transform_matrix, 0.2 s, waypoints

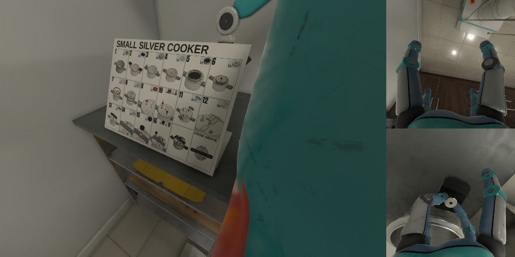R 288 -585 93, 1 0 -100, 29 96 0, 17, tips 0 -15 123, 75 0 122, 0 15 123, -75 0 122. L 299 298 166, 0 0 -100, -50 -87 0, 126, tips 0 73 123, 73 0 123, 0 -73 123, -73 0 123. Base. Head -60 38. Camera 119 -75 291, 39 -68 -62, -87 -50 0
right matrix: -0.957 0.290 0.006 0.288 0.290 0.957 0.000 -0.585 -0.006 0.002 -1.000 0.093; gripper: 0.017; thumb: 0.000 -0.015 0.123; index: 0.075 0.000 0.122; middle: 0.000 0.015 0.123; ring: -0.075 0.000 0.122
left matrix: 0.866 -0.499 0.000 0.299 -0.499 -0.866 0.002 0.298 -0.001 -0.002 -1.000 0.166; gripper: 0.126; thumb: 0.000 0.073 0.123; index: 0.073 0.000 0.123; middle: 0.000 -0.073 0.123; ring: -0.073 0.000 0.123
base: 0.000 0.000 0.000
head: -1.046 0.662

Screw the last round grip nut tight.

right matrix: -0.954 0.299 0.005 0.288 0.299 0.954 0.000 -0.585 -0.005 0.002 -1.000 0.092; gripper: 0.002; thumb: 0.000 -0.005 0.117; middle: 0.000 -0.001 0.114
left matrix: 0.866 -0.499 0.000 0.300 -0.499 -0.866 0.002 0.297 -0.001 -0.002 -1.000 0.166
head: -1.044 0.663
